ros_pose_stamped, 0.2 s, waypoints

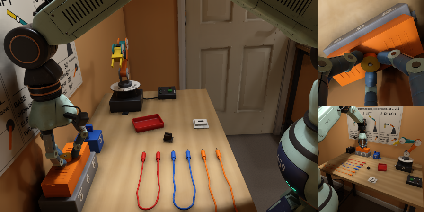R 608 56 103, -1 0 -100, 86 50 -1, 24, tips 0 -21 147, 16 9 147, -17 10 146. Base. Camera 371 509 433, 3 -90 -43, -100 0 -6
pose: {position: {x: 0.6083, y: 0.0559, z: 0.1031}, orientation: {x: -0.499, y: -0.867, z: 0.003, w: 0.001}}
gripper: {position: 0.0238}
thumb: {thumb_x: 0.0000, thumb_y: -0.0209, thumb_z: 0.1466}
index: {index_x: 0.0165, index_y: 0.0093, index_z: 0.1468}
middle: {middle_x: -0.0172, middle_y: 0.0099, middle_z: 0.1461}
base: {forward: 0.0000, left: 0.0000, turn_left: 0.000}

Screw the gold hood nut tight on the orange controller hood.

pose: {position: {x: 0.6084, y: 0.0559, z: 0.1032}, orientation: {x: -0.499, y: -0.866, z: 0.003, w: 0.001}}
gripper: {position: 0.0070}
thumb: {thumb_x: 0.0000, thumb_y: -0.0109, thumb_z: 0.1426}
index: {index_x: 0.0053, index_y: 0.0032, index_z: 0.1406}
middle: {middle_x: -0.0062, middle_y: 0.0039, middle_z: 0.1411}
base: {forward: 0.0000, left: -0.0002, turn_left: 0.000}
